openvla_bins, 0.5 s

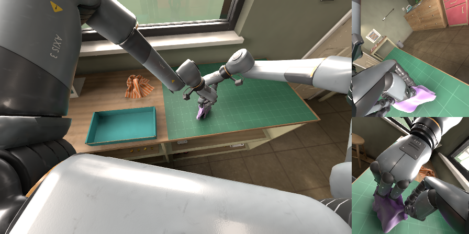R 163 -124 644, -1 56 83, -99 -12 7, 0, tips 16 32 123, 23 47 124, 6 47 124, -13 47 121. L 149 -54 604, 0 46 89, -99 -13 7, 0, tips 15 -34 124, 24 -49 124, 6 -50 126, -13 -48 121. Base. Head 10 60. Camera 1416, 0 -50 -87

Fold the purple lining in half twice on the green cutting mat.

122 131 135 126 132 126 1 128 128 128 128 128 128 128 128 128 128 128 128 121 131 135 128 131 127 0 128 128 128 128 128 128 128 128 128 128 128 128 128 128 128 128 128
